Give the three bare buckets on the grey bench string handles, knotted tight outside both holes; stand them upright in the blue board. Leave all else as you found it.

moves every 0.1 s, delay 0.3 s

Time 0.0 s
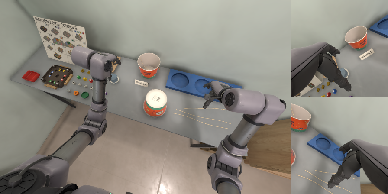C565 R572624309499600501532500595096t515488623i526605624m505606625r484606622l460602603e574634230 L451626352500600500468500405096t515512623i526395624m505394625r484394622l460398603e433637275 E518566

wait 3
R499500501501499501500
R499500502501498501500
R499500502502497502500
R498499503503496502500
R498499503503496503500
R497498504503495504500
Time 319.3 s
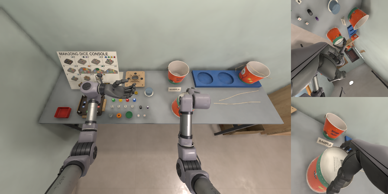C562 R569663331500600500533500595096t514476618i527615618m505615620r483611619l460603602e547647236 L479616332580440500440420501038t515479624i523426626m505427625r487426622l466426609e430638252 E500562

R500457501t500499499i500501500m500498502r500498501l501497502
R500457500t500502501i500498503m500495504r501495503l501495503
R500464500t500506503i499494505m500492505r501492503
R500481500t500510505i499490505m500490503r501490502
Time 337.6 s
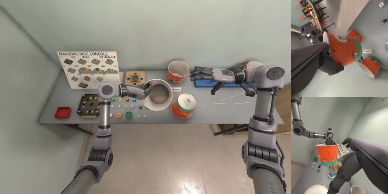C562 R570617325448585500417449524096t515463607i529630606m505632607r481631603l456623585e608618248 L500627335553532578424479561000t515460624i521442624m505448626r489448621l470442609e447642247 E500562

L491494498469478498500
R501500500 L491495499469478497500
L490495500470477497500
L490496499471476497500
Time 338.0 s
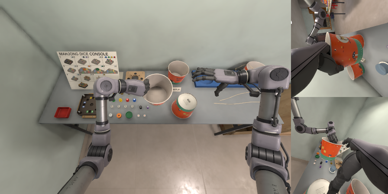C562 R572617324452588499416454528096t515463607i529630606m505632607r481631603l456623585e609618247 L495626334532566568408505539000t515460624i521442624m505448626r489448621l470442609e447639252 E500562

L490496498472475497500
L490496498473474496500
L490496499474474496500
L491496499476475496500
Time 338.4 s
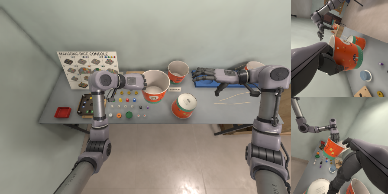C562 R572617325452588499416454528096t515463607i529630606m505632607r481631603l456623585e609618247 L491625333518587547402517506000t515460624i521442624m505449625r489448621l470442609e446637256 E500562

L492497499479478496500
L494498500485485497500
L496499500491490499500
L499500500496496500500
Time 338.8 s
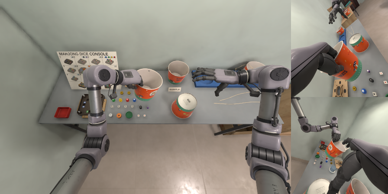C562 R572617325452588499416454528096t515463607i529630606m505632607r481631603l456623585e609618247 L486624331511598514410516460000t515460624i521442624m505449625r489448621l470442609e444633261 E500562

hold
hold
hold
Ri500499501
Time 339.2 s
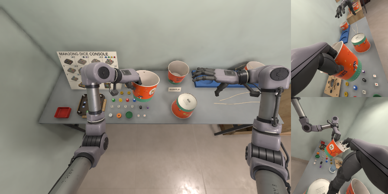C562 R572617325452588499416454528096t515463607i529630606m505632607r481631603l456623585e609618247 L485624331511599506414513451000t515460624i521442624m505449625r489448621l470442609e443632262 E500562

Rt500504504i499495506m500487506r501495503l500501499
Rt500512510i499488512m500449506r503464512l503486512
Rt500518513i498481515m500422484r507424495l512447520
Rt500519511i498480512m500430463r507420468l517420495
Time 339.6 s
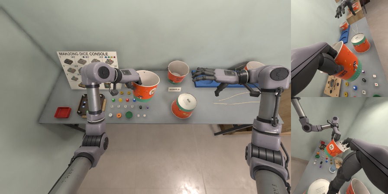C562 R572617325452588499416454528096t515464608i529629608m505629608r481630604l456623585e609618247 L485624331511599506414513451000t515460624i521442624m505449625r489448621l470442609e443632262 E500562

Rt500515507i498484508m500462465r504448455l514432464
Rm500488481r501481466
Rm500498494r500496486
Rm500499496r500499495l500499494
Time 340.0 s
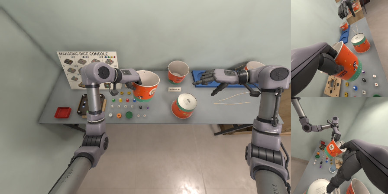C562 R572617325452588499416454528083t515482621i526610622m505550587r488549591l470555597e609618247 L485624331511599506414513451000t515460624i521442624m505449625r489448621l470442609e443632262 E500562

Rm500499497r500500498l500500496 B500499500
B500496500
B499490500
R501500500l500500499 B498484500
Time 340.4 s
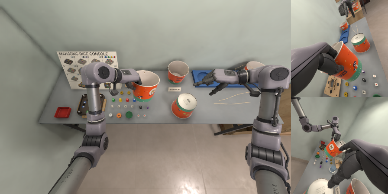C562 R572617325452588499416454528071t515488623i526605625m505544575r489540567l473537562e609618247 L485624331511599506414513451000t515460624i521442624m505449625r489448621l470442609e443632262 E500562

B497478500
B497472500
B496466500
B495462500
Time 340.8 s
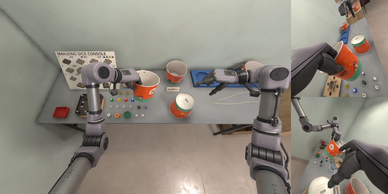C562 R578617325452588499416454527071t515488623i526605625m505543574r489540567l473537560e615618248 L491624330511599506414513451000t515460624i521442624m505449625r489448621l470442609e449632261 E500562

B495456500
B495451500
B494447500
B493443500
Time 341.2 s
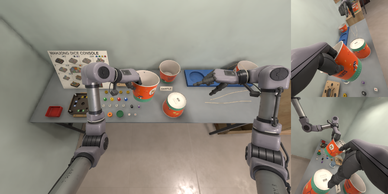C562 R576620328452588499416454528071t515488623i526605625m505543574r489540567l473537560e611620251 L489627333511599506414513451000t515460624i521442624m505449625r489448621l470442609e445635265 E500562

B493439500
B493435500
B492434500
B492431500
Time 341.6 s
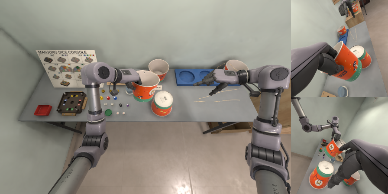C562 R577618323452587499416454528071t515488623i526605625m505543574r489540567l473537560e611618246 L490625329511599506414513451000t515460624i521442624m505449625r489448621l470442609e444633261 E500562

B492429500
B492427499
B491427499
B491425500
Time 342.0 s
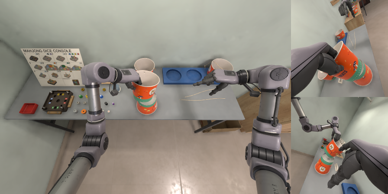C562 R579621324451587499416454528071t515488623i526605625m505543574r489540567l473537560e612621247 L492627330511599506414513451000t515460624i521442624m505449625r489448621l470442609e446635262 E500562

B491424500
B492425500
L499499500 B492426500
B492428500
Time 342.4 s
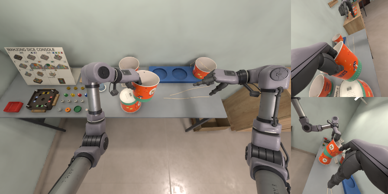C562 R579617322452588500416454529071t515488623i526605625m505543574r489540567l473537560e615617245 L492624329511599506413513452000t515460624i521442624m505449625r489448621l470442609e449632261 E500562

B492430500
B492431500
B492434500
B493438500
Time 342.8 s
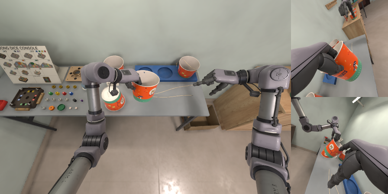C563 R577616318451587499416454528071t515488623i526605625m505543574r489540567l473537560e614617241 L490623324511599506414513451000t515460624i521442624m505449625r489448621l470442609e448631255 E500562

B493441500
B493445500
B494450500
B495454500
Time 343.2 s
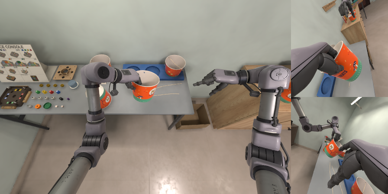C562 R578618327452588499416454527071t515488623i526605625m505543574r489540567l473537560e612619250 L491625332511599506414513450000t515460624i521442624m505449625r489448621l470442609e446633264 E500562

B496459500
B496465500
B496470500
B497475500
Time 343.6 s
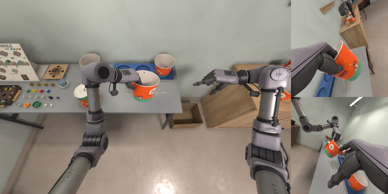C562 R576617324452588499415454527071t515488623i526605625m505543574r489540567l473537560e612618248 L489624329511599507414513450000t515460624i521442624m505449625r489448621l470442609e445632260 E500562

B498481500
B499487500
B499493500
hold
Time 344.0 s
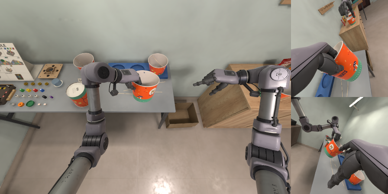C562 R571618326452588499416454528071t515488623i526604625m505543574r489540567l473537560e607618249 L484625332511599506414513451000t515460624i521442624m505449625r489448621l470442609e441633263 E500562

hold
hold
R500500500
hold
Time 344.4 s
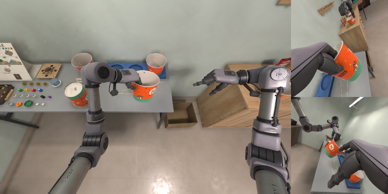C562 R574617329452588498415454526071t515488623i526605625m505543574r489540567l473537560e613618253 L487624333511599507415513449000t515460624i521442624m505449625r489448621l470442609e446632263 E500562

hold
hold
L499506500502500499500
L499514500504501498500
L498527499507502497500
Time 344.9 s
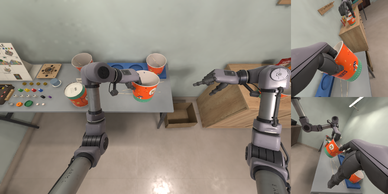C562 R574617329452588498415454526071t515488623i526604625m505543574r489540567l473537560e613618252 L487624333511599507415513449000t515460624i521442624m505449625r489448621l470442609e446632263 E500562

L497538500511502496500
L496546500513502495500
L496547500514503494500
L497547500513503494500t499497499i500501500m500501500l500499500
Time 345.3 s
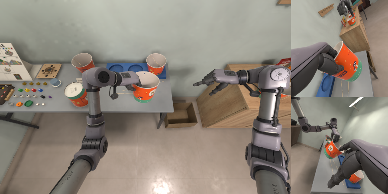C562 R574617329452588498415454526071t515488623i526605625m505543574r489540567l473537560e613618252 L487630333514598512414518451000t515460624i521442624m505449625r489448621l470442609e445636258 E500562

L497547500512502495500
L498543500509501497500
L499536500505501498500
L500525500
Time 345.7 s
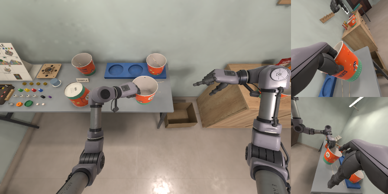C562 R574617329452588498415454526071t515488623i526605625m505543574r489540567l473537560e613618252 L485652334523592532415535461000t515460624i521442625m505449626r489448621l470442609e441647239 E500562

L500514500
L500507500
hold
hold
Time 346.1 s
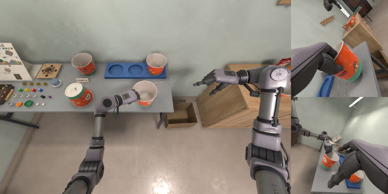C562 R574617329452588498415454526071t515488623i526604625m505543574r489540567l473537560e613618252 L485664334525589537415539464000t514460624i521442625m505449626r489448621l469441609e441649235 E500562

hold
L501502500500498500500
L501506499500497499500
L501510498500496499500
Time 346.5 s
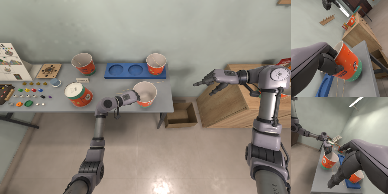C562 R574617329452588498415454526071t515488623i526605625m505543574r489540567l473537560e613618252 L485666334525589537415539464000t514460624i521442625m505449626r489448621l469441609e441649234 E500562

L501512498501496499500
L501511499501497499500
L501508500500498500500
hold
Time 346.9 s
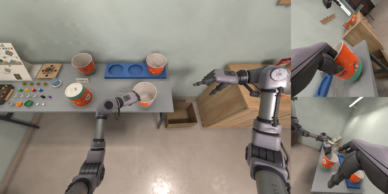C562 R574617329452588498415454526071t515488623i526605625m505543574r489540567l473537560e613618252 L485669334524589539417540460000t514460624i521442625m505449626r489448621l469441609e443650231 E500562

L500502500t501497499i500502500m500503499l500499500
hold
hold
hold
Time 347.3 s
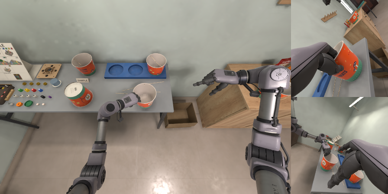C562 R574617329452588498415454526071t515488623i526605625m505543574r489540567l473537560e613618252 L486672334524589540418540458000t514460624i521442625m505449626r489448621l469441609e443650230 E500562

Lt500497499m500501499
Lt500499500i500500499
Lt500501500i500499500m500499500
Lr500499500l500499500
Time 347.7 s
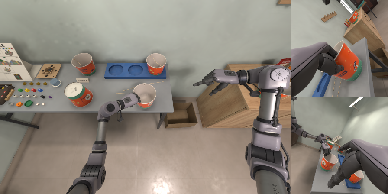C562 R574617329452588498415454526071t515488623i526605625m505543574r489540567l473537560e613618252 L485672334524589540418540458000t515460624i521443625m505449626r489448621l469440609e443651230 E500562

Lt500501500i500498501m500499500r500498500l500498500
Lt500501500m500499500
Lt500503500i500497500m500497500r500496500l499497500
Lt500507500i501493500m500492500r499492500l499494500
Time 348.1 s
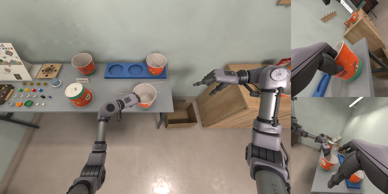C562 R574617329452588498415454526071t515488623i526605625m505543574r489540567l473537560e613618252 L485672334524589540418540458002t515462624i521442625m505448626r489446621l469439609e443651230 E500562

Lt500510500i501490500m500486500r499489500l498491500
Lt500511500i501488500m500486499r499489500l498490500
Lt500508500i501492500r499491500l498492500
Li500497500m500495500l499496500
Ll500500501
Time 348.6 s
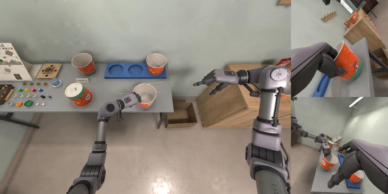C562 R574617329452588498415454526071t515488623i526605625m505543574r489540567l473537560e613618252 L485672334524589540418540458018t515469624i522434625m505438626r488438621l467432609e443651230 E500562

Li500502500l500502500
Li500502500l501503500
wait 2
Ll500501500
hold
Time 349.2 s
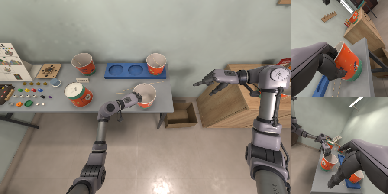C562 R574617329452588498415454526071t515488623i526604625m505543574r489540567l473537560e613618252 L485672334524589540418540458030t515475624i523430625m505431626r487430621l467430609e443651230 E500562

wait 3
L500499500
L500494500
L500487500
L500478500
L500471500
L500474501
L500482501
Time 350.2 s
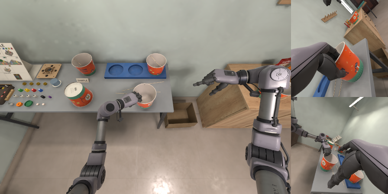C562 R574617329452588498415454526071t515488623i526604625m505543574r489540567l473537560e613618252 L486670334524589540418540459030t515475624i523430625m505431626r487430621l467430609e443650231 E500562

L500491500
hold
hold
L500500500
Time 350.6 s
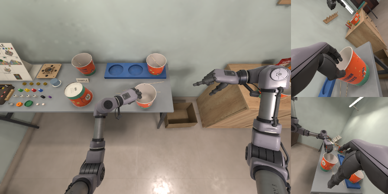C562 R574617329452588498415454526071t515488623i526605625m505543574r489540567l473537560e613618252 L486659334524589540418540459030t515475624i523430625m505431626r487430621l467430609e442650233 E500562

L500499500500501500500
L500494500502504500500
L500487500505508500500
L499478500510514502500
L498471499516519505500
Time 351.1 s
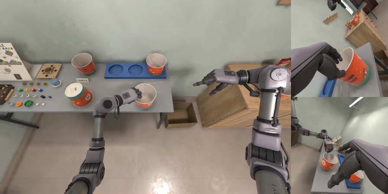C562 R574617329452588498415454526071t515488623i526605625m505543574r489540567l473537560e613618252 L486658334525588540417541461030t515475624i523430625m505431626r487430621l467430609e442649234 E500562

L495470498522522509500
L492474497527523511500
L491478497529522512500
L491480497530522512500
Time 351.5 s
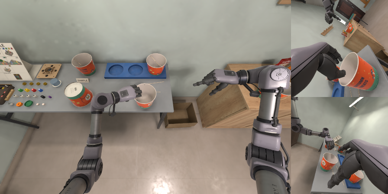C562 R574617329452588498415454526071t515488623i526605625m505543574r489540567l473537560e613618252 L485648334529582549410540487030t515475624i523430625m505431626r487430621l467430609e440648238 E500562

L491482498531522513500
L491484497532521512500
L492488495532521511500
L494493493532521510500
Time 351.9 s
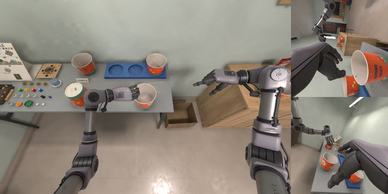C562 R574617329452588498415454526071t515488623i526605625m505543574r489540567l473537560e613618252 L481637333537559572408515535030t515475624i523430625m505431626r487430621l467430609e433645241 E500562

L495496493534521510500
L496498492533520509500
L496498493532520509500
L496498494529518509500
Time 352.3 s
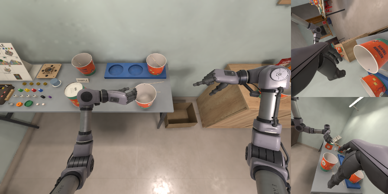C562 R574617329452588498415454526071t515488623i526605625m505543574r489540567l473537560e613618252 L479632331553529579423477560030t515475624i523430625m505431626r487430621l467430609e429645240 E500562

L497498496521513506500
L498499497514509504500
L499500499507504502500
L500500500
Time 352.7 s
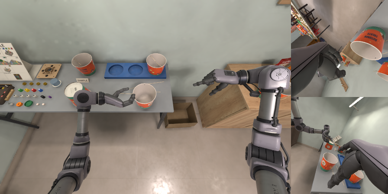C562 R574617329452588498415454526071t515488623i526605625m505543574r489540567l473537560e613618252 L478630328571506571444443561030t515475624i523430625m505431626r487430621l467430609e426645239 E500562

hold
hold
Lt500501500i500498501m500501499
Lt500509501i501490502m500509494r500505498l500501500
Lt500522502i502480502m500522477r502521485l503514495
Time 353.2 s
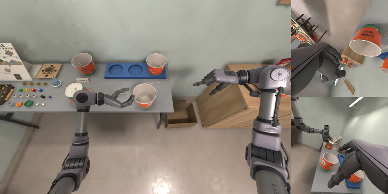C562 R574617329452588498415454526071t515488623i526605625m505543574r489540567l473537560e613618252 L478630327573503568447439559030t515475624i523430625m505431626r487430621l467430609e426645239 E500562

Lt501529500i503470499m500523462r502528467l506530479
Lt500528497i502477498m500514461r501524453l506531462
Li501485497m500503475r500508463l503517460
Lt500509498m500502489r500502481l500505474
Lm500501494r500501494l500499487
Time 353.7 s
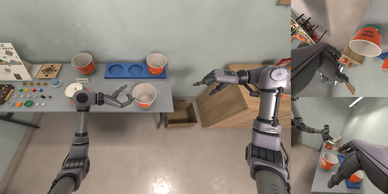C562 R574617329452588498415454526071t515488623i526605625m505543574r489540567l473537560e613618252 L478630327573503568447439559060t515503625i525401626m505455588r489459589l473459589e426645239 E500562

Lr500500496l500500494
Lm500500497
hold
B501502506
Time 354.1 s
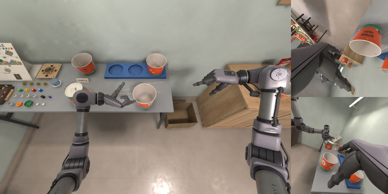C562 R574617329452588498415454526071t515488623i526605625m505543574r489540567l473537560e613618252 L478630327573503568447439559071t515512623i526396625m505456576r489461569l473463562e426645239 E500562

B503505518
B505509533
B508513546
B510517558
